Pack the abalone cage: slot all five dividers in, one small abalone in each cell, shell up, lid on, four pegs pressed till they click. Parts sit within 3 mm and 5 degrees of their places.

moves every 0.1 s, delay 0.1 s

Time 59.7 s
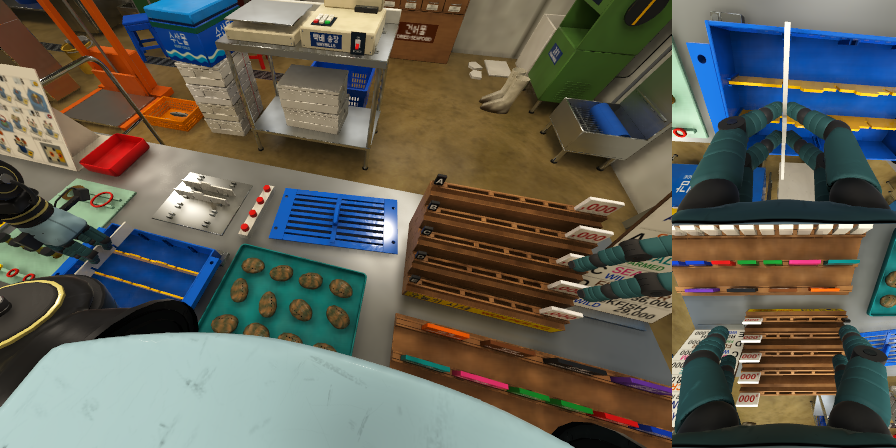C558 R591564268500600500404500526112t519434631i519566631m481566631r481434631e626545210 L361618308498600493597500476000t519508630i519493631m481492631r481507631e378537241

hold
hold
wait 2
L500502499500499500500
L501505500
L501507500500498500500
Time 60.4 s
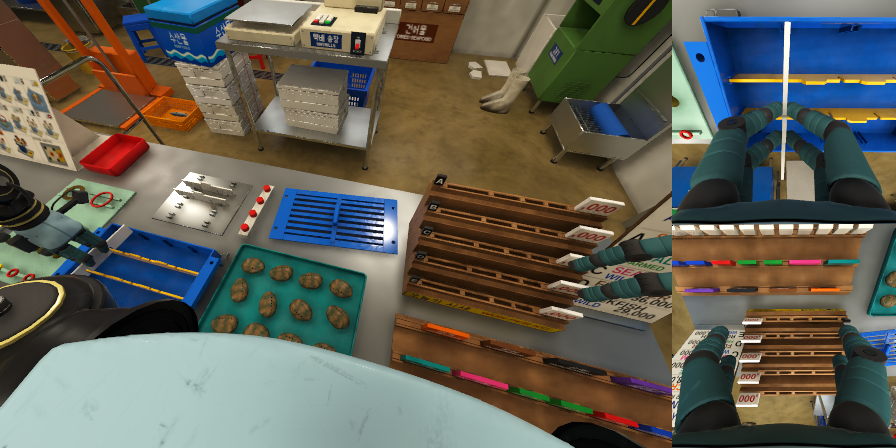C558 R591564268500600500404500526112t519434631i519566631m481566631r481434631e626545210 L361619307498600492596500473000t519508630i519493631m481492631r481507631e378537241

L501507501
L501506502
L501505502501499499500
L501504501503500499500
L500503499504500499500
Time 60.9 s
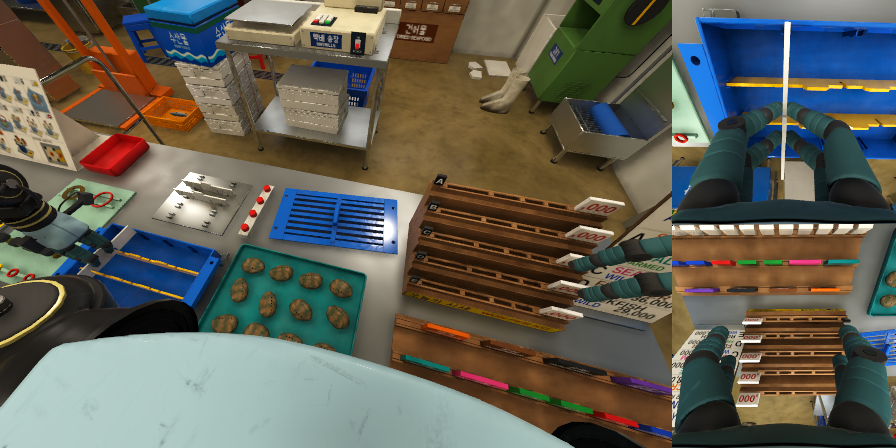C558 R591564268500600500404500526112t519434631i519566631m481566631r481434631e626545210 L361621308498600492597500475000t519508630i519493631m481492631r481507631e378537243

L500503498505500499500
L500503497505500499500
L500504497504500499500
L499505497503500499500
L499506498
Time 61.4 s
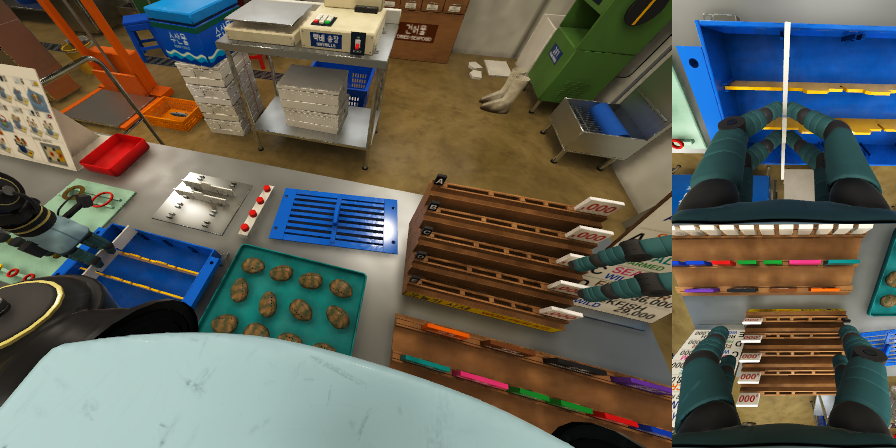C558 R591564268500600500404500526112t519434631i519566631m481566631r481434631e626545210 L361623308500600499597499475000t519508630i519493631m481492631r481507631e378537240

L499506498
L500507498t500490495m500519489r500482490
L500507498
L500507498
L500507498
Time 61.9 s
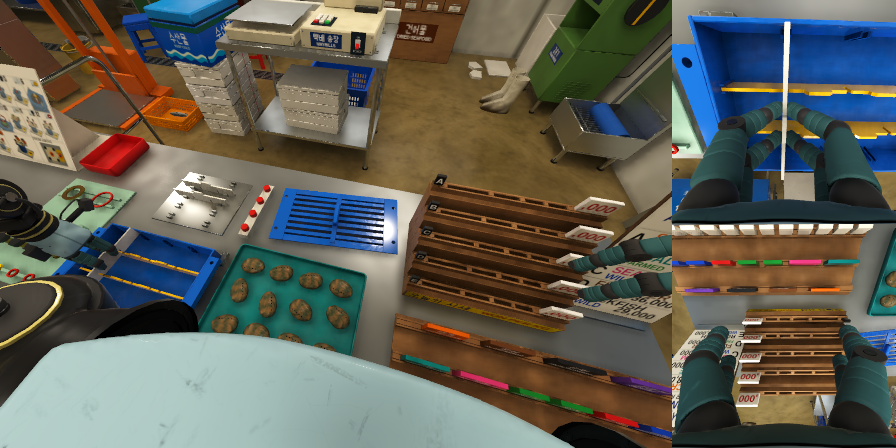C558 R591564268500600500404500526112t519434631i519566631m481566631r481434631e626545210 L361625308501600499597499475000t519508630i519493631m481493631r481507631e378538240

L500508498
L500508498
L500508498
L500508498
L500508498
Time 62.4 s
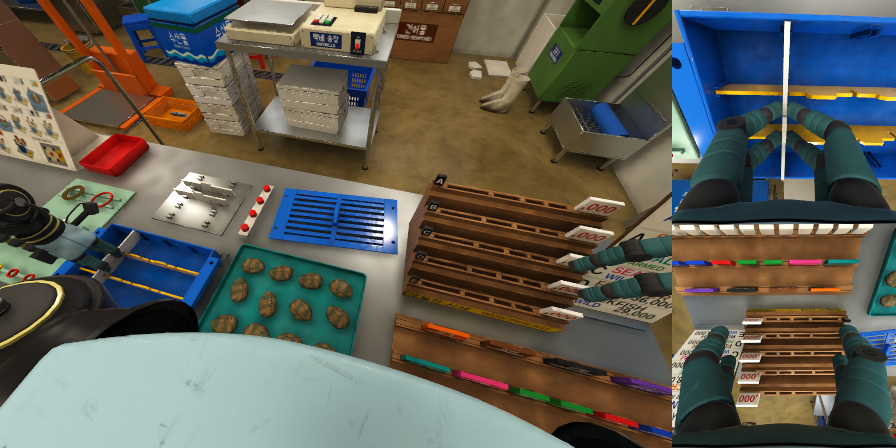C558 R591564268500600500404500526112t519434631i519566631m481566631r481434631e626545210 L361629308501600499597499475000t519508630i519493631m481493631r481507631e377538241

L500507498
L500507498
L500507498e498506505
L500508498
L500508498
